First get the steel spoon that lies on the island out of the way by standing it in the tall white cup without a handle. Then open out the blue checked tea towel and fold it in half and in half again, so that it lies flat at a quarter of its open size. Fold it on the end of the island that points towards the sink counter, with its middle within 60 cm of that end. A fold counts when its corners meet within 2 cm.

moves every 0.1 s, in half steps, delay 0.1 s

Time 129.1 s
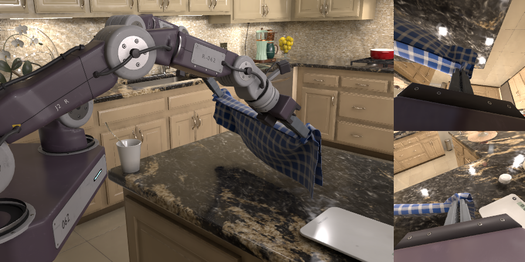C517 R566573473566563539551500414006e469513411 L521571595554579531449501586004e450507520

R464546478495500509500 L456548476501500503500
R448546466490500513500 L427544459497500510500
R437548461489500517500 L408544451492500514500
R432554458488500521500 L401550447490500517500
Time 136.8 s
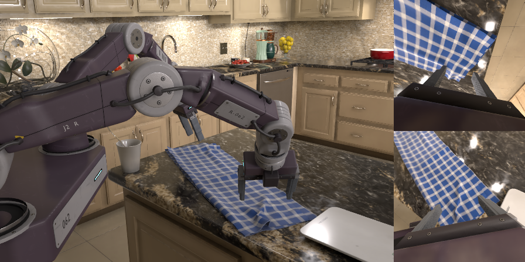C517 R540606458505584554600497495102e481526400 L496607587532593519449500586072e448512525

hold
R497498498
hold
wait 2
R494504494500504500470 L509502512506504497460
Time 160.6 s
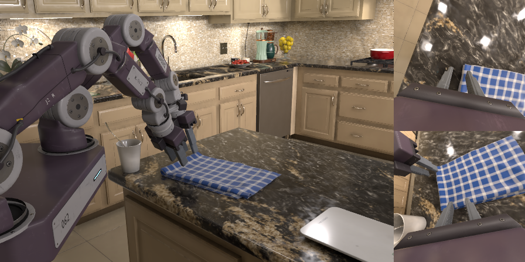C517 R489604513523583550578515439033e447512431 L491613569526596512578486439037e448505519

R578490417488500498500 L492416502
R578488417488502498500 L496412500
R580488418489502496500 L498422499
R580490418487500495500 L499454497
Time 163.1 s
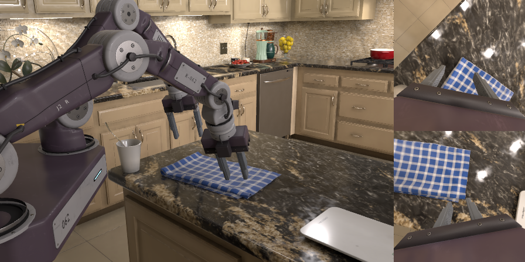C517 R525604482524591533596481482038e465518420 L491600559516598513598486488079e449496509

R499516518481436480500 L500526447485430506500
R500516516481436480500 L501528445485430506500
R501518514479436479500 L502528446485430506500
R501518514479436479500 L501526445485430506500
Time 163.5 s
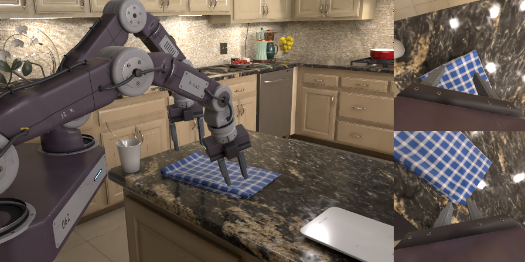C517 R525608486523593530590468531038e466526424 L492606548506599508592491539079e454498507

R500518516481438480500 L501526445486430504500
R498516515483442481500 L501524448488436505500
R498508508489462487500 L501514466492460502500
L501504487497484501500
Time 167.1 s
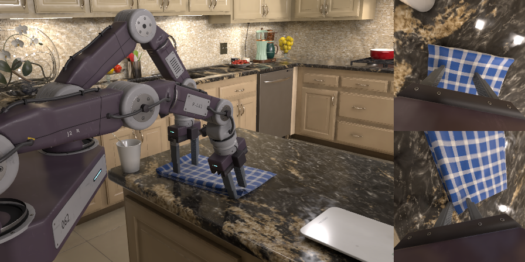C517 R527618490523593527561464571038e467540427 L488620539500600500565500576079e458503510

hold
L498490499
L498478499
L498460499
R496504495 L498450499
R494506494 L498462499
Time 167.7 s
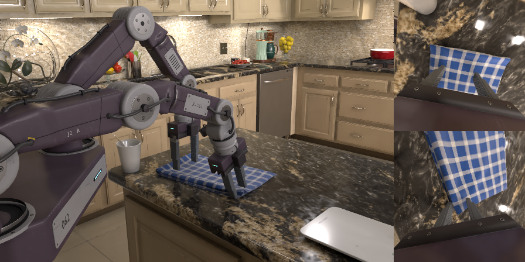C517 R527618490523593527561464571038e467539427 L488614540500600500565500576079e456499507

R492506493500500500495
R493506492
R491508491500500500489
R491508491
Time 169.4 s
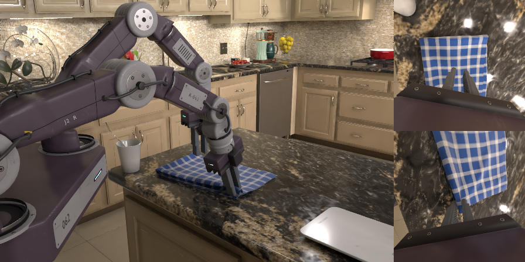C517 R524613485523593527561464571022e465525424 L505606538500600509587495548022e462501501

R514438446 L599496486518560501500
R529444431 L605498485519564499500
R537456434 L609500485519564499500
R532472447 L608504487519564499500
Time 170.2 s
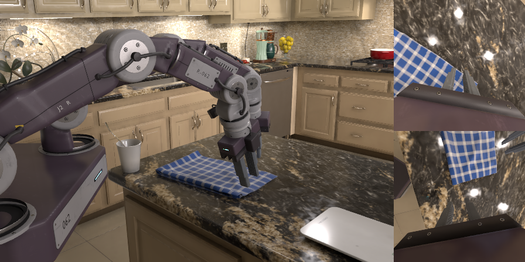C517 R532600469523593527561464571032e468514414 L549608533515595528592497460022e482523493

L570524489513540498500
L553528491508532498500
L530518496505518498500
L510506499
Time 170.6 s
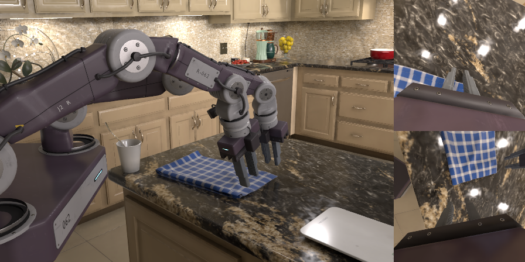C517 R532600469523593527561464571032e467514414 L561614531521593530580501440022e486538492

hold
L497498498499500497500
hold
R499498497
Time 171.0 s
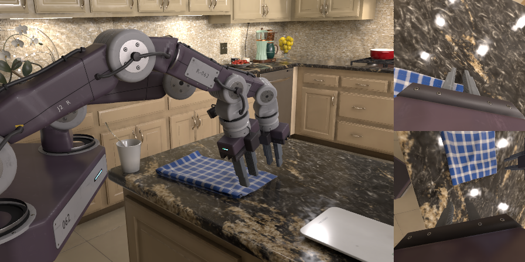C517 R532600469523593527561464571032e467514414 L561614531522593530580500440022e486538492

hold
hold
hold
L495496497
R497498498
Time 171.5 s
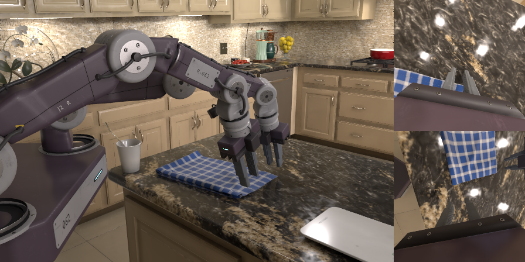C517 R532600469523593527561464571032e468515414 L561614531522593530580500440022e486537492

hold
R497498498
hold
hold
L491504483502534513505
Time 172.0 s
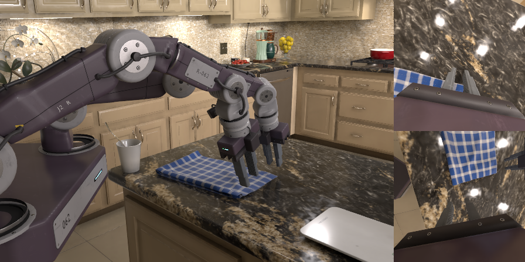C517 R532600469523593527561464571032e467514414 L561614531522593530580500440022e486537492

L484510471503560523500
L483512472509546521500
L486512481513518514500
L489512487510502508500
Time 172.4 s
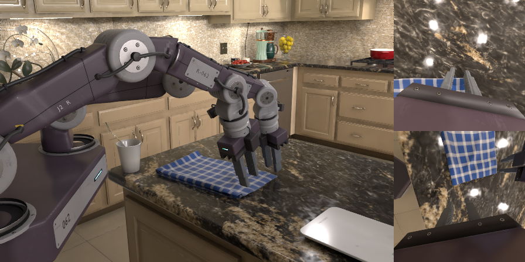C517 R532600469523593527561464571032e468514414 L559617527518594529558514420027e487537489

L492510493
L495506497
L494502499500500500500
L491500495
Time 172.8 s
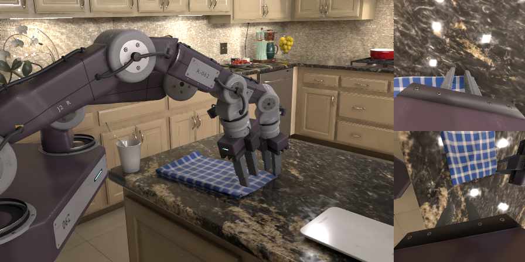C517 R532600469523593527561464571032e467514414 L558618526516594531558516420027e487538489

L490500492
L491500491
L491500491
hold
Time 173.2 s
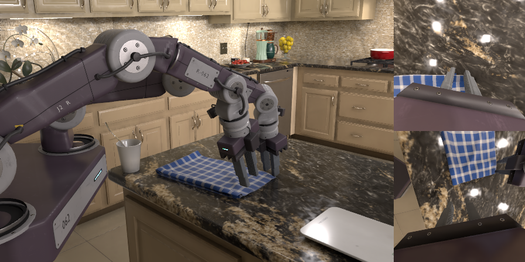C517 R532600469523593527561464571032e468515414 L557618525517594531558516420027e487535488

hold
hold
L501500498498520499500
L504502497497536498497
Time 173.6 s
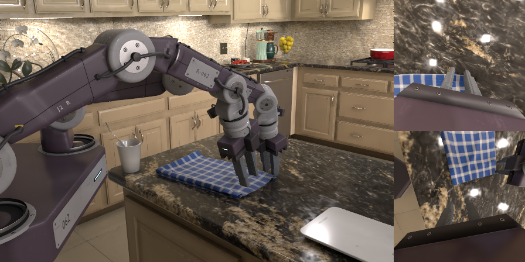C517 R532600469523593527561464571032e468515414 L557618524518594529554515417027e486533488

L501504498487528495500
L499504497480512491500
L496502500484492491500
L494500499493480496500
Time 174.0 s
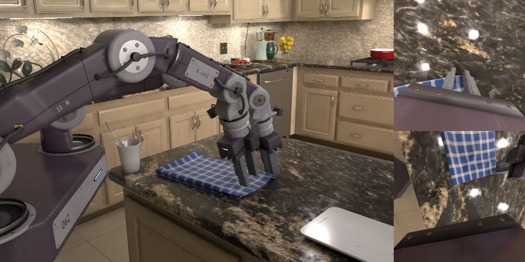C517 R532600469523593527561464571032e468515414 L557619524526595518546504411024e484530493

L495500497498484499500
hold
hold
hold
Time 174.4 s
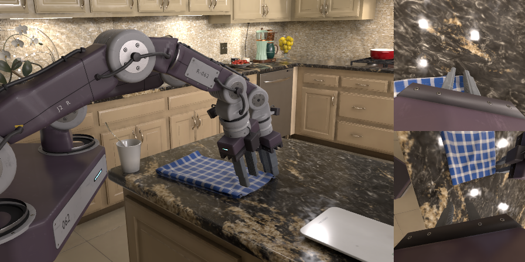C517 R532600469523593527561464571032e468515414 L557619524525595518552503414024e484530492

L497500498500496500500
L497500498500492500500
L497502498497494498500
L497502498493498496500
L499502497495502497500
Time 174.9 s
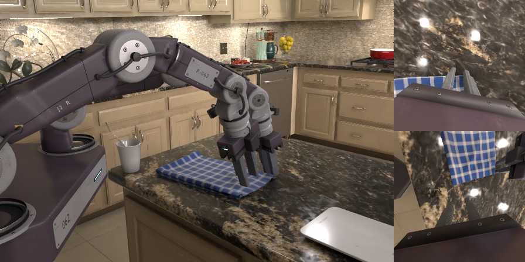C517 R532600469523593527561464571032e468515414 L557619524525595518555501416024e484529493

L501502494498504499495
L502502492500506500500
L502502492500506500490
L502502492500508500500
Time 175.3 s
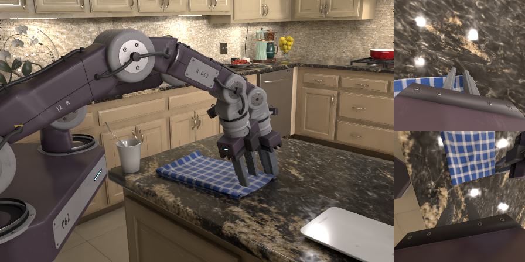C517 R532600469523593527561464571032e468515414 L557619524527595515552499414014e484530493

L504502493500512500496
L504502493500514500500
L501502494498516499500
L500502496
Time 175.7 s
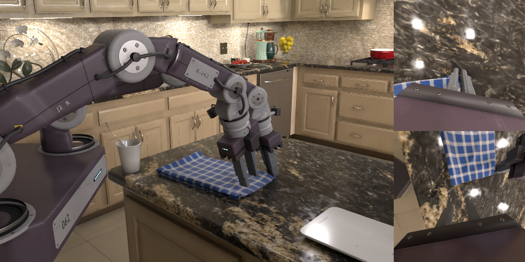C517 R532600469523593527561464571032e468515414 L558619522528595513544499410009e484530494

L499502497500504500500
hold
L499502497500500500497
hold
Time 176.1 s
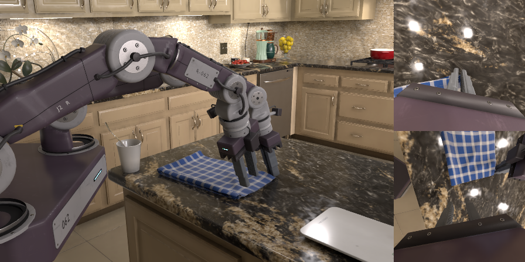C517 R532600469523593527561464571032e468515414 L559619522528595512541499409009e484530494

hold
hold
L497500498500500500504
hold
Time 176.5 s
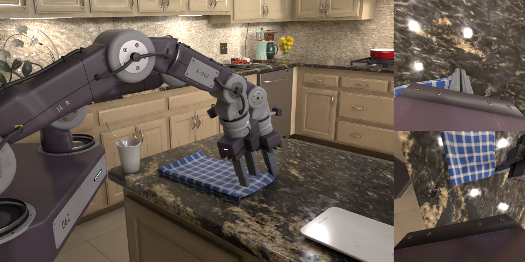C517 R532600469523593527561464571032e468515414 L559619522529595511541499409003e484530494

hold
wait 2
L498496499
L498492499500500500512
L499490502
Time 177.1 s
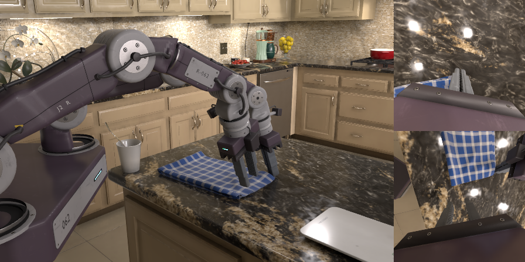C517 R532600469523593527561464571032e468515414 L559619522528595511541499409004e484530494

L499492506
L501492510
L506490515
L510480515
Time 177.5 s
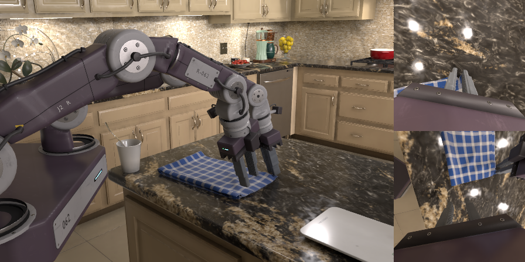C517 R532600469523593527561464571032e468514414 L559618524528595511541499409016e484532495

L509468517500496500540
L488460518498482499540
L459458521496466500521
L435460523492450502500
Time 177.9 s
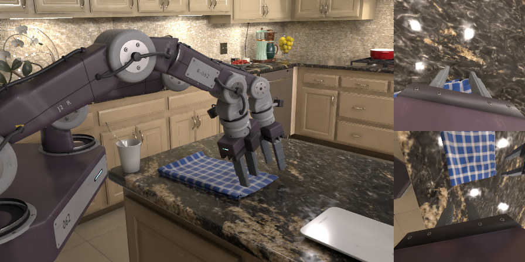C517 R532600469523593527561464571032e468514414 L559611528528595513549498413066e482527496

L418464528489438503500
L406470533487428502500
L398474535485422503500
L393478537484416505500
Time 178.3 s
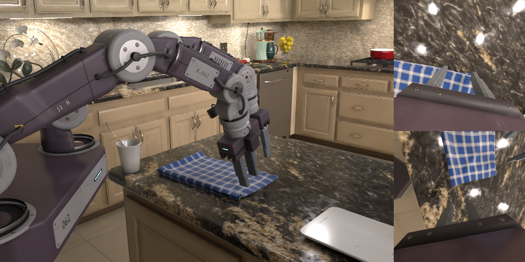C517 R532600469523593527561464571032e468515414 L542605535520597516583492445066e474512498

L389480539484412505500
L386484540484410505500
L386488537484412505529
L388492536484414505500
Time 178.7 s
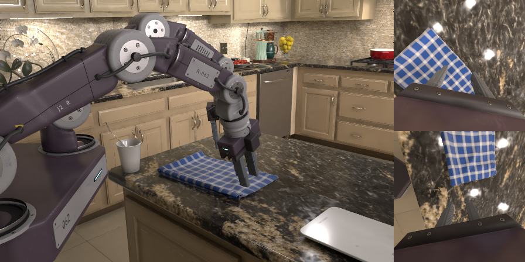C517 R532600469523593527561464571032e468515414 L519601543509599512599490506066e464504503

L396496534485418506500
L406502530486424504500
L415508529488432505500
L428516522491444504500
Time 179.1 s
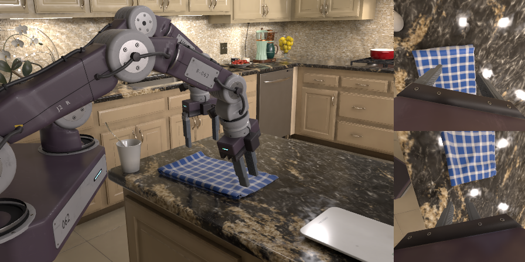C517 R532600469523593527561464571032e468515414 L498601551502600505579495561095e456501509

L443522516492456502500
L467514509495474502500
L487504502
hold
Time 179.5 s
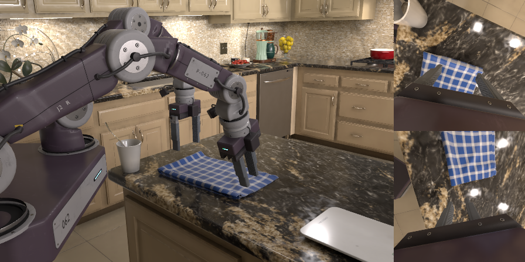C517 R532600469523593527561464571032e468515414 L489605554500600499560500580095e454502513

hold
hold
hold
L499498497
L501498498
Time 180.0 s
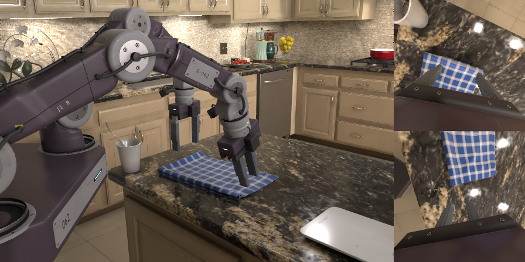C517 R532600469523593527561464571032e468515414 L489605554500600499561501580095e454502513

hold
hold
hold
L493520496500510500510
L491542495500520500500
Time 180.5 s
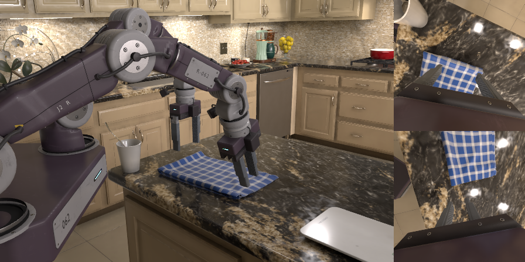C517 R532600469523593527561464571032e468515414 L489605554500600500561500579095e454503513

L492544498
L496534500503506499500
L496522500
L493512501500500500500
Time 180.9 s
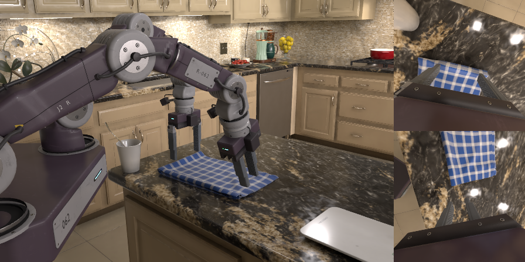C517 R532600469523593527561464571032e468515414 L488614554500600500568500573105e456506515

L491508504
L490508506
L489506508
L489506508
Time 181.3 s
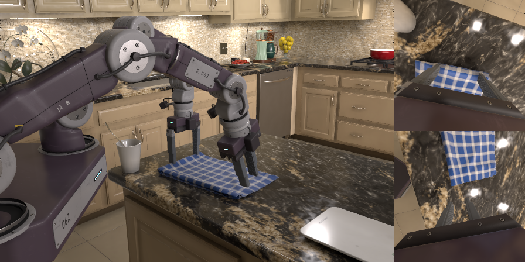C517 R532600469523593527561464571032e468515414 L486617555500600500568501573105e455508517

L489506508
L487506507
L488506505
L491504504
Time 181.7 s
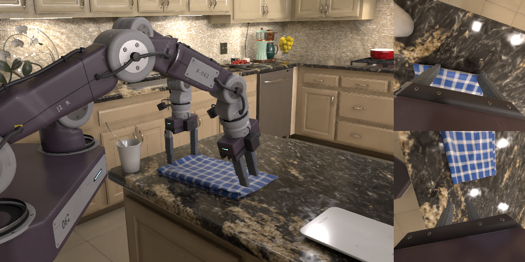C517 R532600469523593527561464571032e468515414 L484618557500600500568500573105e455509518

hold
hold
L497498498
hold
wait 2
